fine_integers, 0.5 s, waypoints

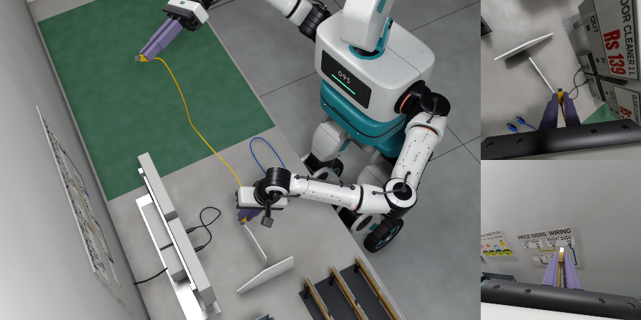R 629 -217 587, 96 18 -23, 8 -92 -38, 12. L 609 102 161, 24 -30 -92, 80 -47 37, 14. Base. Camera 933 684 1522, -27 -46 -85, -79 60 -8
62867,-21698,58697,-21994,2457,-16810,1170,60928,10241,16118,24025,13320,902,1373,0,0,0

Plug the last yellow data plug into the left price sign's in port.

68726,-27569,50027,-20662,3610,-14864,49,67087,8140,16634,25791,10482,3239,42,-5,-2,-1
